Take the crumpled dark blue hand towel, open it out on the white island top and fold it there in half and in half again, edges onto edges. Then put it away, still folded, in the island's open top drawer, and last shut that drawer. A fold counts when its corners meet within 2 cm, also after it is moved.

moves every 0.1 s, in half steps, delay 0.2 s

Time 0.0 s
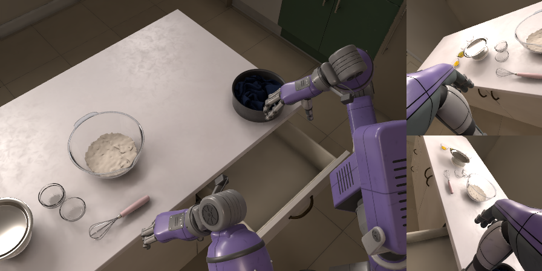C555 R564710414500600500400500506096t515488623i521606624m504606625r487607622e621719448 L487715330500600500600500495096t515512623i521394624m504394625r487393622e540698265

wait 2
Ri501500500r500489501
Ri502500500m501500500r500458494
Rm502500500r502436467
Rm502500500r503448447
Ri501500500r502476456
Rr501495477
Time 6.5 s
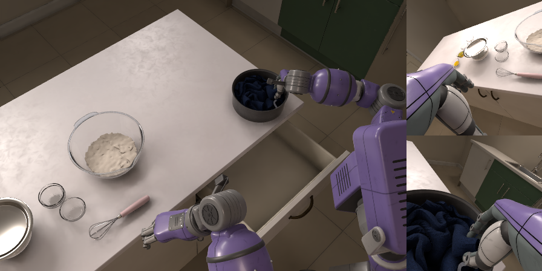C555 R573766486484598509523495597020t515528625i523563625m506563626r490540566e648730442 L487715330500600500600500495096t515512623i521394624m504394625r487393622e540698265

Rt499505500i500494500m500494500
Rt499505500i500494500m500494500
Rt500506500i500494500m500494500
Rt500506499i500494499m500493499
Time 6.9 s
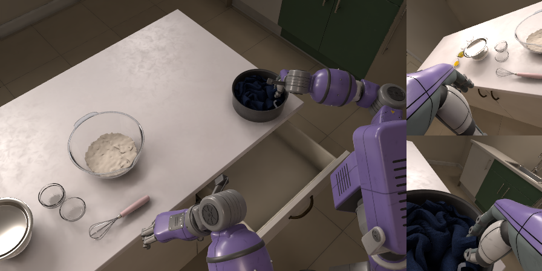C555 R573766486484598509523495597009t515533625i524557626m506557626r490540566e648730442 L487715330500600500600500495096t515512623i521394624m504394625r487393622e540698265

Rt500508499i500493498m500493498
Rt500509497i499495498m500495497
Rt501519494i497491497m499491495r500500498
Rt503529489i495487495m498486492r500500497
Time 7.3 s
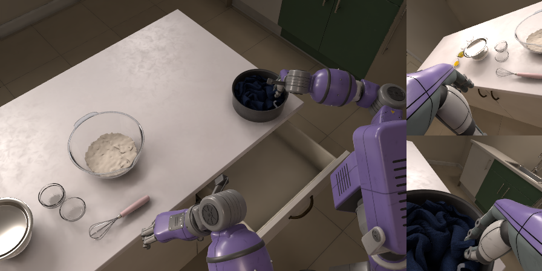C555 R573766486484598509523495597003t515534626i525552626m507553627r490540566e648730442 L487715330500600500600500495096t515512623i521394624m504394625r487393622e540698265

Rt503531487i495485494m498485492
Rr500500497
Rr500500497
hold
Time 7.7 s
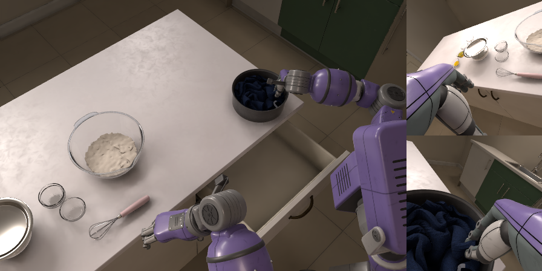C555 R573766486484598509523495597002t514535625i521551626m505552626r490540563e648730442 L487715330500600500600500495096t515512623i521394624m504394625r487393622e540698265

Rr500500497
R500496500
R498480499503498499500r500501497
R495462496506496500500r500501497
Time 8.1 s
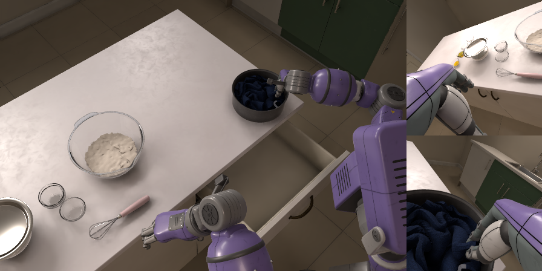C555 R573766486484598509523495597001t513535625i520551626m504552626r490540560e648730442 L487715330500600500600500495096t515512623i521394624m504394625r487393622e540698265

R493450496508494501500
R495448494506494500500r500501498
R495450496506494500500
R493448496507494498500r500502499
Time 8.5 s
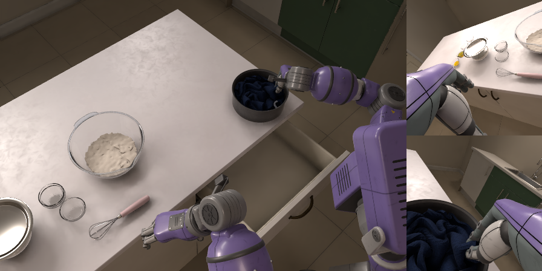C555 R572758485484598512520491598001t513535625i520551626m504552626r490541557e648730442 L487715330500600500600500495096t515512623i521394624m504394625r487393622e540698265

R492430493509492497500
R488410490511490497500
R490400486515488500500
R490404484516486501500
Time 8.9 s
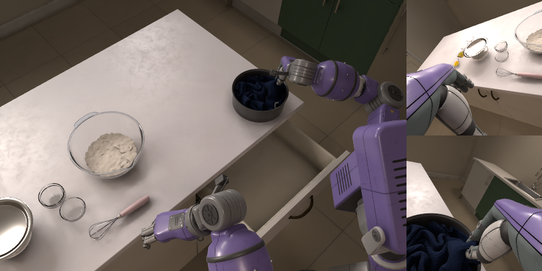C555 R570745484485597517515485598001t513535625i520551626m504552626r490543555e645729443 L487715330500600500600500495096t515512623i521394624m504394625r487393622e540698265

R489404482519484500500
R490404480519484500500
R488402477520482502500
R488406477520482502500
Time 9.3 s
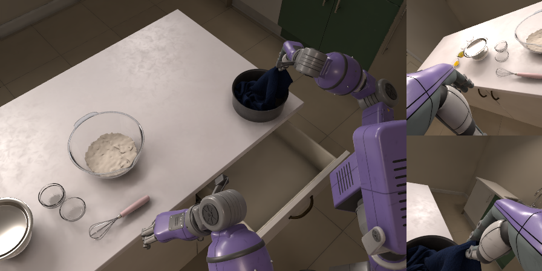C555 R568724481482595527504473596001t513536625i520552626m504552626r490543555e640727445 L487715330500600500600500495096t515512623i521394624m504394625r487393622e540698265

R489406474522482503500
R488406471524480503500
R486412466524478503500
R483416461524478503500
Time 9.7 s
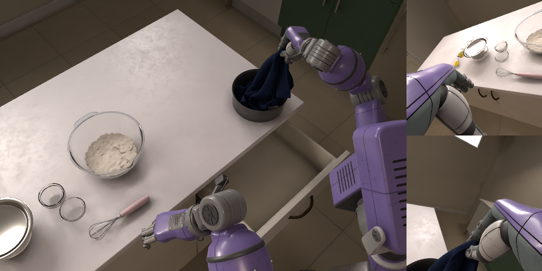C555 R566704476477589538493459591001t514536625i520552626m504552626r490543555e632725447 L487715330500600500600500495096t515512623i521394624m504394625r487393622e540698265

R480420456524478503500
R479426454522478505500
R476432450519478506500
R474438448519480506500
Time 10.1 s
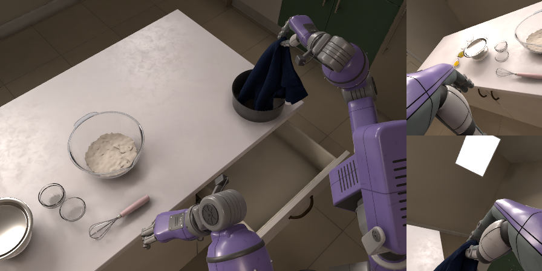C555 R562687469468581549480444580001t514536625i520552626m504552626r490543555e624721448 L487715330500600500600500495096t515512623i521394624m504394625r487393622e540698265

R471444440519480506500
R465452437517480505500e468472494
R463460432513482506500e473466493
R462462429512482508500e467466492
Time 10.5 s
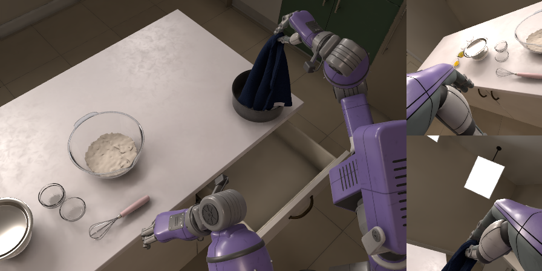C555 R556674457457573553471433569001t514536625i520553626m504552626r490543555e615716448 L487715330500600500600500495096t515512623i521394624m504394625r487393622e540698265

R458470426511482506500e466466489
R453474422509482505500
R454476420508484507500
R451478415508482507500e474452481
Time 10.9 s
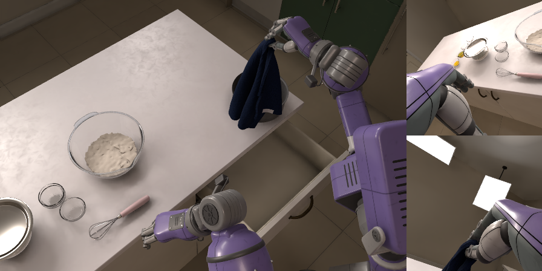C555 R547667442447566553466426559001t515536625i520553626m504552626r490543555e608709446 L487715330500600500600500495096t515512623i521394624m504394625r487393622e540698265

R451482415508482507500e486452483
R453482416508482507500e490446478
R453484416506482506500e489446476
R453482418506484506500e488444471
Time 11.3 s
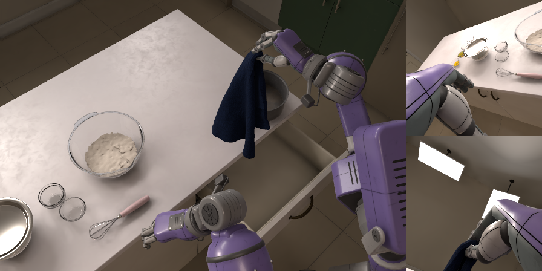C555 R536662425438561550463421550001t515537625i520553626m504552626r490543555e603700443 L487715330500600500600500495096t515512623i521394624m504394625r487393622e540698266

R451482417508484507500
R452482420508484507500
R460484433506484506500
R470488449505488504500
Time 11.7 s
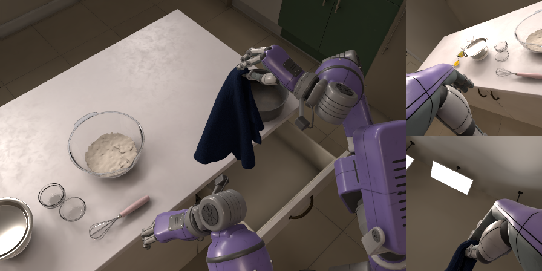C555 R526658407430555546461417541001t515537625i520553626m504552626r490543555e599688437 L487715330500600500600500495096t515512623i521394624m504394625r487393622e540698266

R475490459503490503500
R477490459503492503500
R475490459505492504500e476488482
R477492461505492504500
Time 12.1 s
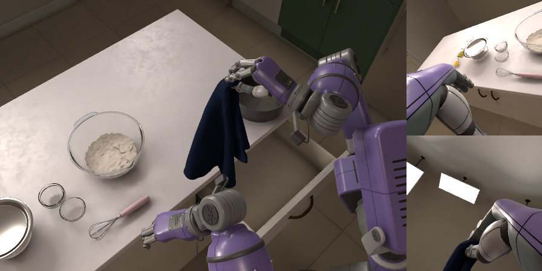C555 R519656397425552542461415535001t515537625i520553626m504552626r490543555e594683432 L487715330500600500600500495096t515512623i521394624m504394625r487393622e540698266

R485496474
hold
R501498498500498500500
hold
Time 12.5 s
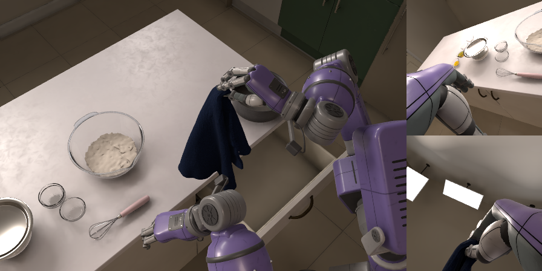C555 R515654390423549540461414531001t515537625i520553626m504552626r490543555e590680428 L487715330500600500600500495096t515512623i521394624m504394625r487393622e540698266

hold
hold
hold
hold
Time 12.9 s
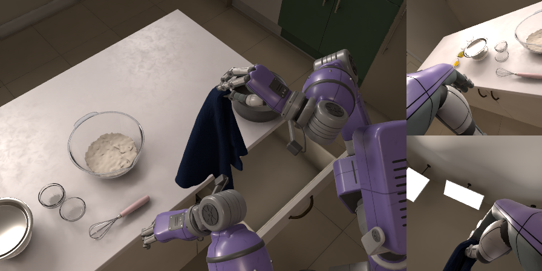C555 R515654390422550539460414531001t515537625i520553626m504552626r490543555e590680428 L487715330500600500600500495096t515512623i521394624m504394625r487393622e540698266

hold
hold
hold
hold
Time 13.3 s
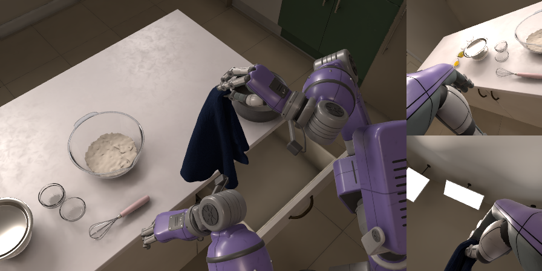C555 R515654390422550539460414531001t515537625i520553626m504552626r490543555e590680428 L487715330500600500600500495096t515512623i521394624m504394625r487393622e540698266

hold
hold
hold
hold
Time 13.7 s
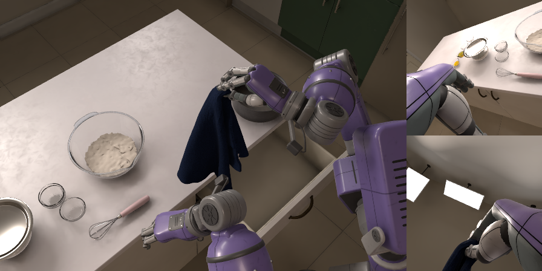C555 R515654390422550539460414531001t515537625i520553626m504552626r490543555e590680428 L487715330500600500600500495096t515512623i521394624m504394625r487393622e540698265

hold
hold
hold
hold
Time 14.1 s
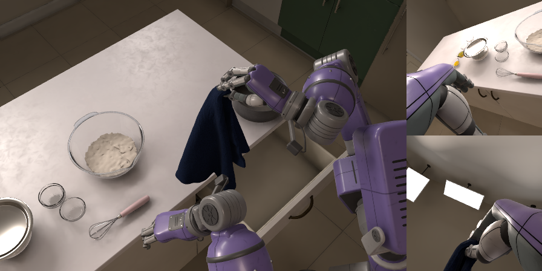C555 R515654390422550539460414531001t515537625i520553626m504552626r490543555e590680428 L487715330500600500600500495096t515512623i521394624m504394625r487393622e540698265

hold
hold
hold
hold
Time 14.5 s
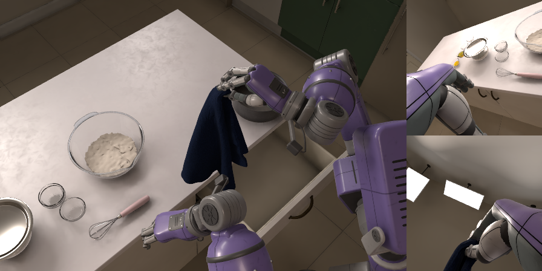C555 R515654390422550539460414531001t515537625i520553626m504552626r490543555e590680428 L487715330500600500600500495096t515512623i521394624m504394625r487393622e540698266

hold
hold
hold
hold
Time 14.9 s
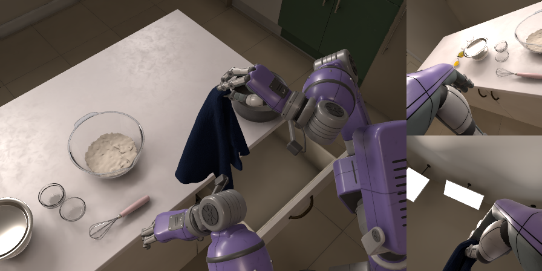C555 R515654390422550539460414531001t515537625i520553626m504552626r490543555e590680428 L487715330500600500600500495096t515512623i521394624m504394625r487393622e540698266

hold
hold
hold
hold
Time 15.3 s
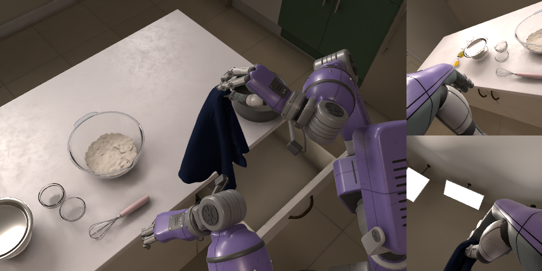C555 R515654390422550539460414531001t515537625i520553626m504552626r490543555e590680428 L487715330500600500600500495096t515512623i521394624m504394625r487393622e540698266

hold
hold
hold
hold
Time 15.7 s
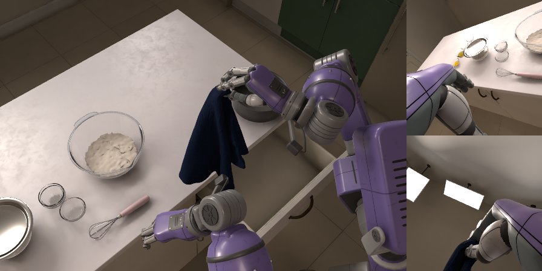C555 R515654390422550539460414531001t515537625i520553626m504552626r490543555e590680428 L487715330500600500600500495096t515512623i521394624m504394625r487393622e540698266

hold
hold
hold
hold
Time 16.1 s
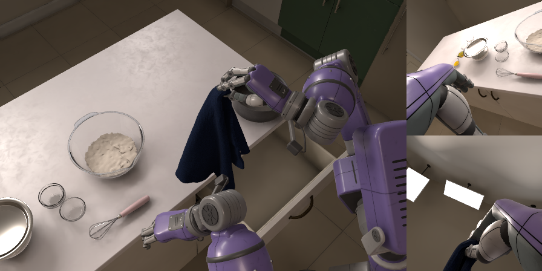C555 R515654390422550539460414531001t515537625i520553626m504552626r490543555e590680428 L487715330500600500600500495096t515512623i521394624m504394625r487393622e540698266

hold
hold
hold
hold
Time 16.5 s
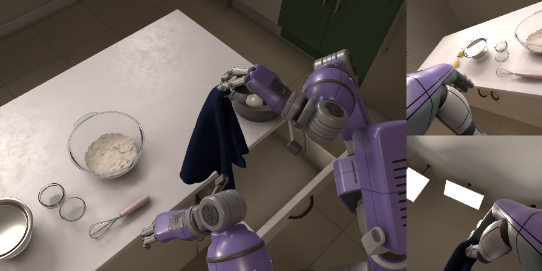C555 R515654390422550539460414531001t515537625i520553626m504552626r490543555e590680428 L487715330500600500600500495096t515512623i521394624m504394625r487393622e540698266

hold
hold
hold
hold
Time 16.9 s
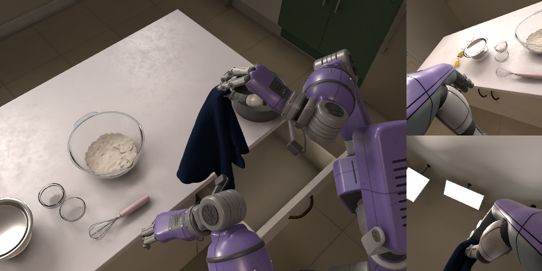C555 R515654390422550539460414531001t515537625i520553626m504552626r490543555e590680428 L487715330500600500600500495096t515512623i521394624m504394625r487393622e540698266

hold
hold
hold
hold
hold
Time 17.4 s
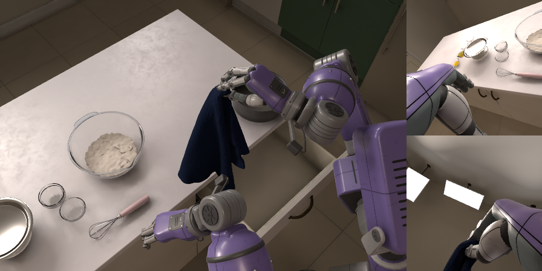C555 R515654390422550539460414531001t515537625i520553626m504552626r490543555e590680428 L487715330500600500600500495096t515512623i521394624m504394625r487393622e540698266

L504500501499502502500r500501500
L520498502494516505500t500494501i500506501m500506500r500506500
L536496505487530508500t500489501i500511501m500512500r500512500
L546494506484536512500t500489501i500512501m500512500r500512500
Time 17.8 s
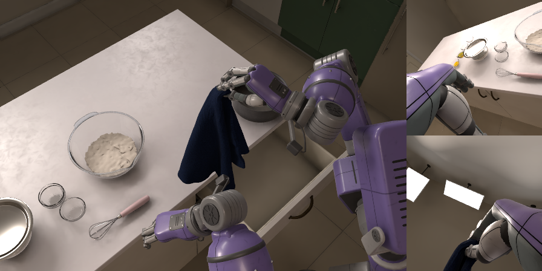C555 R515654390422550539460414531001t515537625i520553626m504552626r490543555e590680428 L487715330499600500600501493096t515512623i521394624m504394625r487394622e540698265

L548492507483538514500t500488500i500512500m500512500r500512500
L548494509484540512500t500488500i500511500m500512500r500512500
R500500500 L546494506484540512500t500488500i500511500m500512500r500512500
L546496506484538512500t500496500i500501500m500501500r500506500
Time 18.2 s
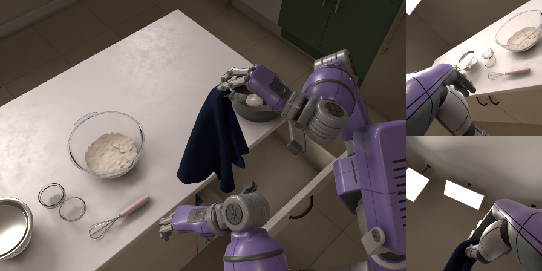C555 R515654390422550539460414531001t515537625i520553626m504552626r490543555e590680428 L496713331489599490594507467073t515498624i521410626m504409625r488409622e541697261

L548494507484538512500t501483499i500508500m500504500r500505500
L547494511484538512500t500497500i500504500m500504500
L544494512484538512500t500498500m500505500
L542496513486538512500t500497500i500504500
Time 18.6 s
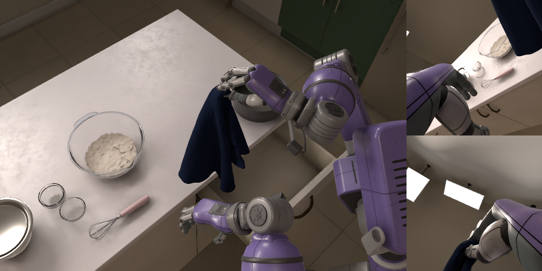C555 R515654390422550539460414531001t515537625i520553626m504552626r490543555e590680428 L506712332476596483580510441052t516484624i521418626m504416625r488418622e542696257

L541496515487540515500t500502500i500500499m500501500
L539496516490538518500i500499500
L536494518490538520500i500498500
L532496518491536520500
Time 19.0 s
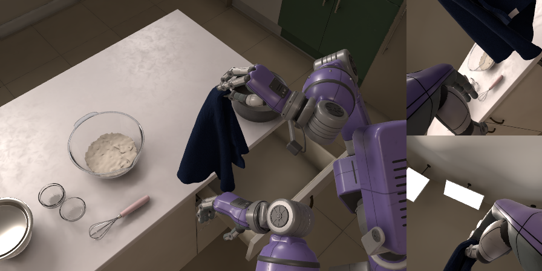C555 R515654390422550539460414531001t515537625i520553626m504552626r490543555e590680428 L514711335461590482560510421047t516483624i521422625m504420625r488420622e543696254

L531496520491536520500
L531496522491538522500
L531496522491536520500
L531496522491536520500
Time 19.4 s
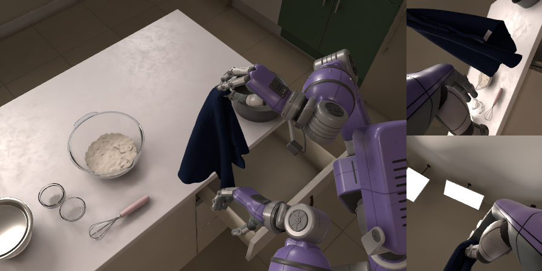C555 R515654390422550539460414531001t515537625i520553626m504552626r490543555e590680428 L520710339444582489535512407051t515486624i521420625m504420625r488420622e543696252

L531496522490536520500e502498492
L526496519490532518500e529454476
L520498515493526515500e563406461
L519498512494522511500e600370462
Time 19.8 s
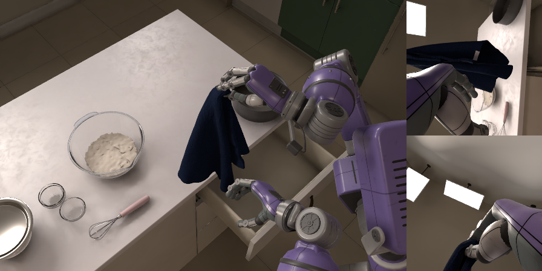C555 R515654390422550539460414531001t515537625i520553626m504552626r490543555e590680428 L526709344431572500508508401051t515486624i521420625m504420625r488420622e543697252

L513498506498516508500e598386474
Le559442487
hold
hold
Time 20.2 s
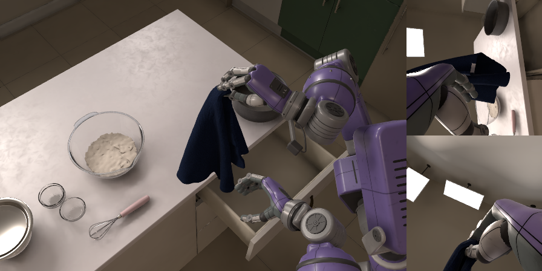C555 R515654390422549539460414531001t515537625i520553626m504552626r490543555e590680428 L529708347426566507495505400051t515486624i521421625m504420625r488420622e559675245

L500498500500500500500
hold
hold
hold
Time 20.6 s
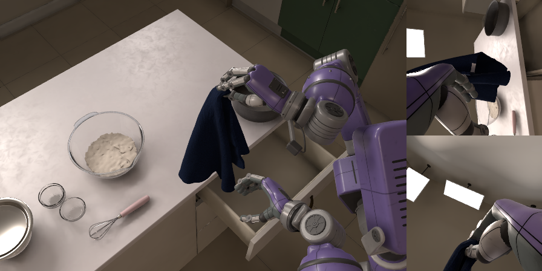C555 R515654390422550539460414531001t515537625i520553626m504552626r490543555e590680428 L529708347426567508494505400051t515486624i521421625m504420625r488420622e562673245

hold
hold
L500500500
hold
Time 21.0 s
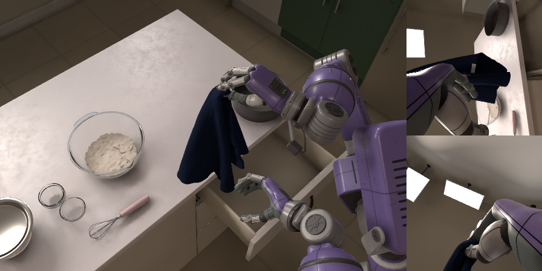C555 R515654390422550539460414531001t515537625i520553626m504552626r490543555e590680428 L529708347426567508494505400051t515486624i521421625m504420625r488420622e562673245

hold
hold
hold
hold
